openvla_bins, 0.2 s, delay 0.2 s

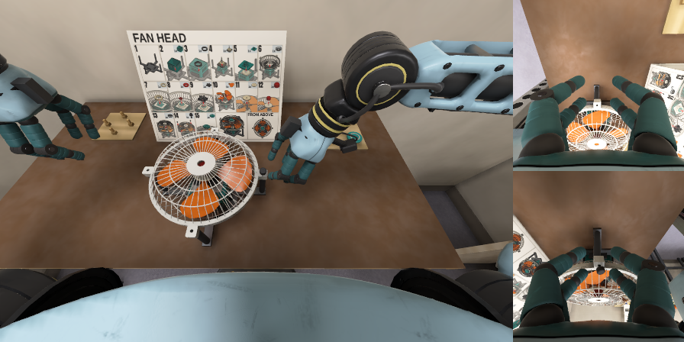R 52 -9 374, -40 49 78, -1 84 -54, 32, tips 19 -24 131, 19 24 131, -19 24 131, -19 -24 131. L -349 -54 329, 0 54 84, 3 -84 54, 36, tips 19 26 131, 19 -26 131, -19 -26 131, -19 26 131. Base. Head 0 57. Camera 444, 0 -54 -84

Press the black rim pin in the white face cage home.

124 127 126 128 146 116 41 128 129 128 128 128 128 128 128 128 128 129 128 128 128 128 128 128 128 83 128 128 128 128 128 128 128 128 128 128 128 128 128 128 128 128 128
